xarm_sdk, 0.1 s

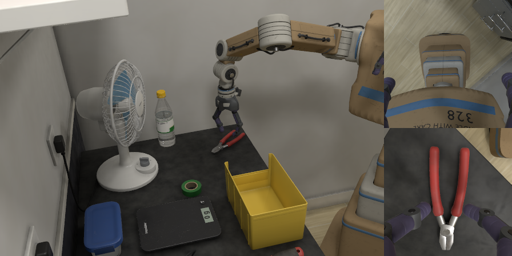R 256 -579 800, -1 1 -100, 11 99 1, 39, tips 0 -29 146, 0 26 146. L 281 -41 1123, 0 0 -100, 0 -100 0, 126, tips 0 75 146, 0 -74 147. Camera 1346 39 1565, -70 -50 -51, -54 84 -8
right.set_servo_cartesian([255.8, -579.1, 800.2, 179.7, -0.4, 173.5])
right.set_gripper_position(263)
right.move_thumb(0.0, -29.2, 145.8)
right.move_index(0.0, 26.4, 146.5)
left.set_servo_cartesian([280.9, -40.6, 1123.3, -179.9, 0.1, 0.0])
left.set_gripper_position(850)
left.move_thumb(0.0, 74.6, 146.0)
left.move_index(0.0, -74.1, 146.5)

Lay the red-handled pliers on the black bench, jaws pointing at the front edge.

right.set_servo_cartesian([255.9, -579.3, 799.9, 179.7, -0.4, 173.5])
right.set_gripper_position(457)
right.move_thumb(0.0, -42.6, 146.2)
right.move_index(0.0, 41.9, 146.5)
left.set_servo_cartesian([280.9, -40.6, 1123.4, -179.9, 0.1, 0.0])
